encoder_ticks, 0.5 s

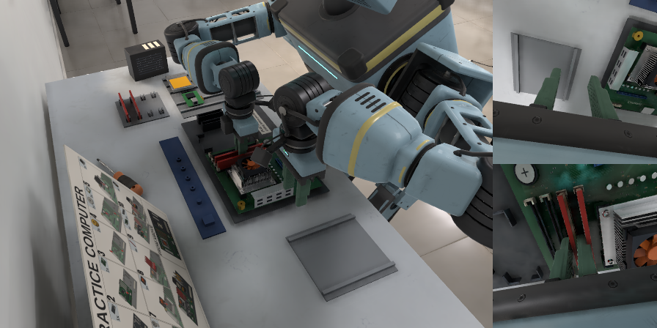R joints 110 18 -84 121 -98 97 -78, 360 -19 54, 0 0 -100, 0 100 0, 9. L joints 145 63 -98 135 107 -91 72, 360 254 162, 0 -1 -100, 1 -100 1, 39. Torso joints 355. Base. Camera 659 735 732, -29 -69 -66, -92 40 -2
3298,2248,1089,3420,933,3154,1159,9,3694,2769,927,3586,3265,1008,2863,39,355,0,0,2048

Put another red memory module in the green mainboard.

3318,2248,1112,3424,965,3171,1164,9,3694,2769,927,3587,3265,1008,2863,39,355,0,0,2048
